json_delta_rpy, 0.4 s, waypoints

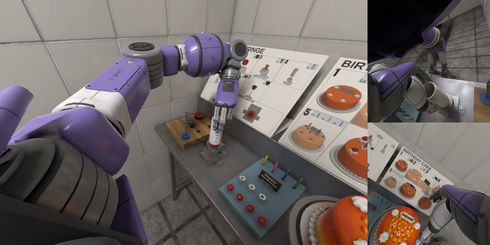R 477 -85 386, 0 0 -100, 100 0 0, 96, tips 15 -12 123, 21 106 124, 4 106 125, -13 107 122. L 468 352 179, 0 0 -100, 72 70 0, 57, tips 16 -11 124, 23 -83 126, 6 -83 125, -10 -40 65. Base. Head 58 35. Camera 152 75 458, 43 69 -58, 85 -53 0

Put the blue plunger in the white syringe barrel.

{"left": {"position": {"x": -4.4, "y": 10.0, "z": 35.2}, "rotation": {"roll": 0.0, "pitch": -0.1, "yaw": 5.3}, "thumb": {"thumb_x": -0.3, "thumb_y": -0.3, "thumb_z": 0.0}, "index": {"index_x": 0.0, "index_y": -0.8, "index_z": 0.0}, "middle": {"middle_x": 0.0, "middle_y": -0.1, "middle_z": 0.0}, "ring": {"ring_x": 0.0, "ring_y": 0.0, "ring_z": 0.2}}, "base": {"forward": 0.0, "left": 0.1, "turn_left": 0.0}}
